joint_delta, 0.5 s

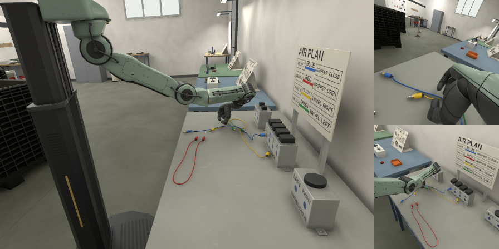R joints -2 52 38 40 -104 -74, 672 152 845, -35 2 -94, 4 100 1, 14, tips 23 33 128, 23 79 130, 8 53 90, -13 48 80. Torso joints 593. Base. Camera 199 -975 1343, 21 90 -38, 97 -25 -5

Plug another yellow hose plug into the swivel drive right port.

R497405652506460539499t500500500i500500501m500500500r500500500 B500500500
